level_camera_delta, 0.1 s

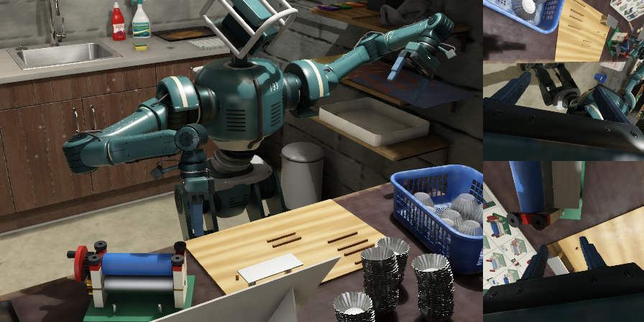R -103 693 1145, 5 96 -29, -20 29 93, 56. L 478 505 1625, -51 79 -35, -72 -61 -32, 110. Base. Camera 851, 0 42 91, 100 0 0

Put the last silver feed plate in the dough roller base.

R560511501501487500500 L500500500 B500500500
